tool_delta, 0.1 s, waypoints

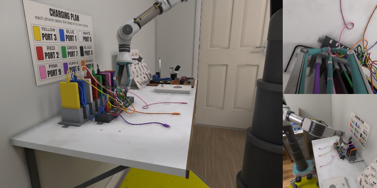R -90 226 924, -2 98 -19, -32 -18 -93, 1, tips 0 -11 198, 3 3 198, -3 3 198. Base. Camera 286, 0 25 97, 100 2 0

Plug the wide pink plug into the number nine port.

R499500500500500500567t500536482i456473469m544473469 B500500500
